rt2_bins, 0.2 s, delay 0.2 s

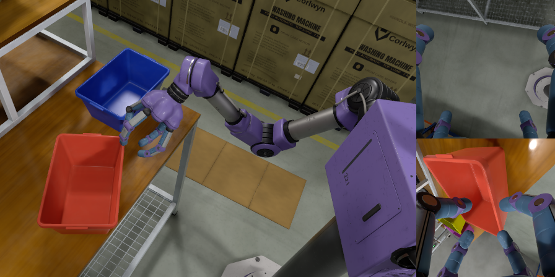R 680 -198 205, 55 40 -73, -65 76 -8, 66, tips 0 -43 179, 43 0 179, 0 43 179, -43 0 179. L 353 373 428, 46 17 -87, 48 -88 8, 195, tips 0 110 179, 110 0 179, 0 -110 179, -110 0 179. Camera 600 435 1075, -12 -61 -79, -99 -1 17

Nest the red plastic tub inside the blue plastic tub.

0 130 133 125 123 134 135 169 128 128 128 128 128 128 128 128 128 128 128 128 128 128 128 128 128 128 0 128 128 128 128 128 128 128 128 128 128 128 128
